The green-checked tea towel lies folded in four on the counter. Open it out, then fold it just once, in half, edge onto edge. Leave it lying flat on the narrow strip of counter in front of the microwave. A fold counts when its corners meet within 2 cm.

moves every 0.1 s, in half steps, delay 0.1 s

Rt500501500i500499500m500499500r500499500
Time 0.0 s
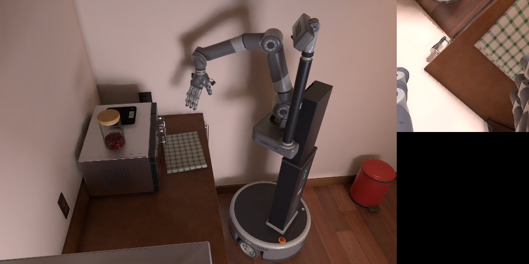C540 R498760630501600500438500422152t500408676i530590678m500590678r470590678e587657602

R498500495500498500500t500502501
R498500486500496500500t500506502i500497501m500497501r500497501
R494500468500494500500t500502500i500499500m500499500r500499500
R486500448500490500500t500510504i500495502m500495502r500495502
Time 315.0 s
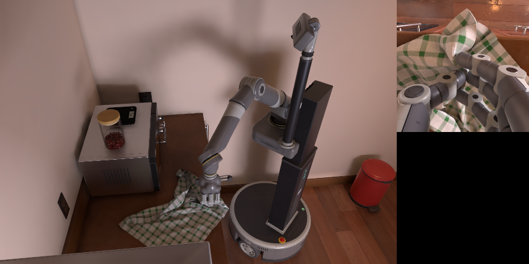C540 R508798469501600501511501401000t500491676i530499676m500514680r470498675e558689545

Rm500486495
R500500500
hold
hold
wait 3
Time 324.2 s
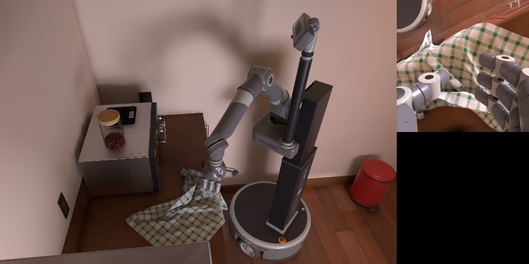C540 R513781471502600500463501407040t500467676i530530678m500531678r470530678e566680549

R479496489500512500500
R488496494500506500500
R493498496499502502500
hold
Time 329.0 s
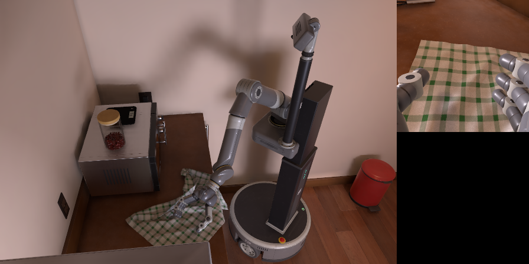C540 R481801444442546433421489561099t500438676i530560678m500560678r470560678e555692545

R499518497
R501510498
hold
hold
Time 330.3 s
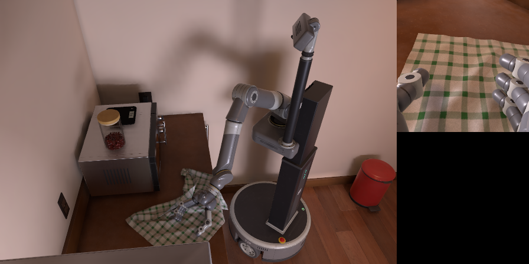C540 R481807444441544432422490561099t500438676i530560678m500560678r470560678e550698544

R500504500
R503504504
R503504504
R502504501
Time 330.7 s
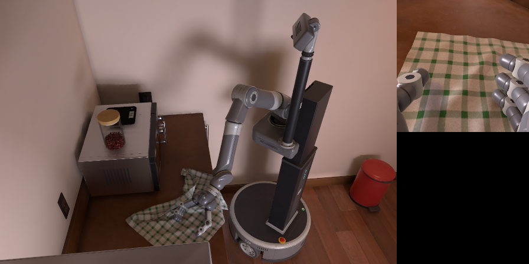C540 R481808444441544432422490561099t500438676i530560678m500560678r470560678e550699544

R501504498
R501504498
R500504500
R499506502
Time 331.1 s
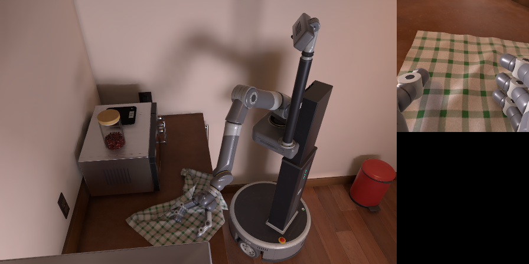C540 R481809444441544432422490561099t500438676i530560678m500560678r470561678e550699544

hold
R500500500
hold
hold
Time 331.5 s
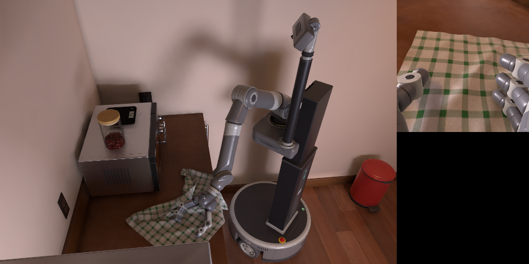C540 R481809444441544432422489561099t500438676i530560678m500560678r470560678e550699544

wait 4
R500502500
R500504500
Rr500501501
hold
R500504500
Rr500501500
R499506502
hold
hold
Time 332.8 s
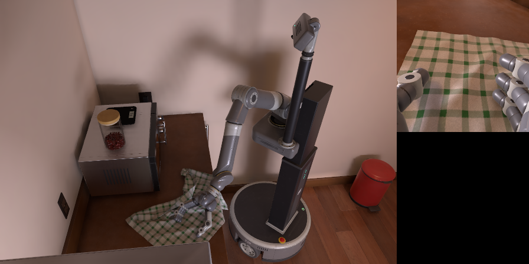C540 R481809444441544432422489561099t500438676i530560678m500560678r470560678e550700543

R500504500
R497506496
R495506493
R489504486
R486504479
R483504476r500499500
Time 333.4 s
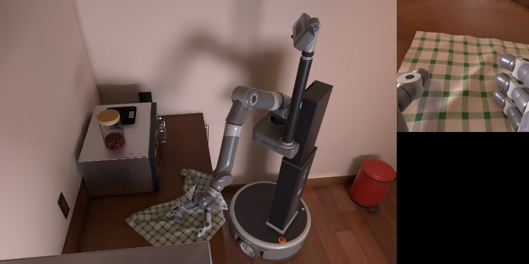C540 R480809443441544433422489561099t500438676i530560678m500560678r470562678e550701543

R482506473
R481506472r500498500
R481504472r500497500
R482504473
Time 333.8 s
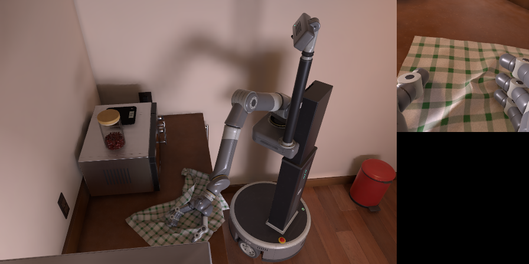C540 R476809438441544433422489561099t500438676i530560678m500560678r470563678e550704540

R485506477
R491506482r500497501
R495506488
R497504494
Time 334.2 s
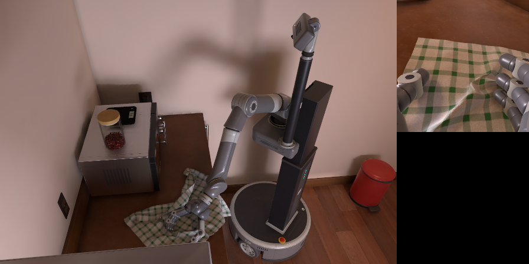C540 R472809432441544433422489561099t500438676i530560678m500560678r470561677e549707537

hold
hold
hold
hold
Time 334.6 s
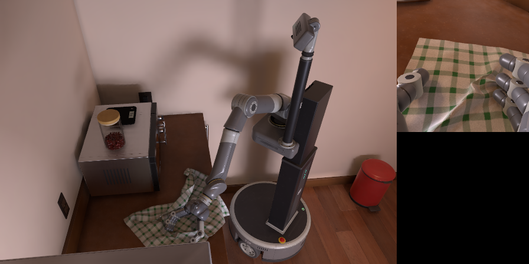C540 R472809432441544433422489561099t500438676i530560678m500560678r470561678e549708537

R500494500t500501500m500499500
R500486500495498497500t500505500i500498500m500497500r500497500
R500472500493498501500t500509500i500496500m500495500r500495500
R499462502494498503500t500509500
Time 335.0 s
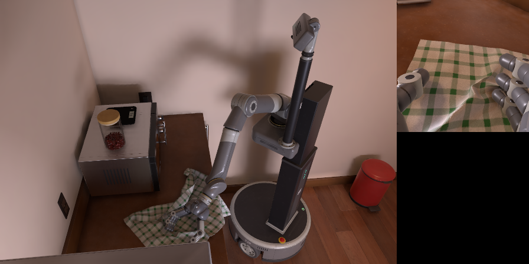C540 R472808431441544432422490561097t500439676i530560678m500559678r470559678e549707539

R497464501494500503500t500498500i500501500m500499500r500499500
R496472500494500503500t500499500i500499500m500498500r500498500
R495484488494500503500t500498500i500497500m500497500r500497500
R493492478493500505500t500508500i500489500m500488500r500488500
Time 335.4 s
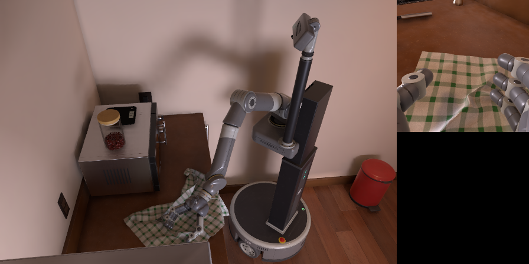C540 R471800432441539430422491561090t500443676i530558678m500556678r470556678e548704542

R489496465492500507500t500511500i500489500m500488500r500488500
R486498457492500507500t500511500i500488500m500488500r500488500
R489500460495500506500t500511500i500488500m500488500r500488500
R491502469495500506500t500512500i500488500m500488500r500488500
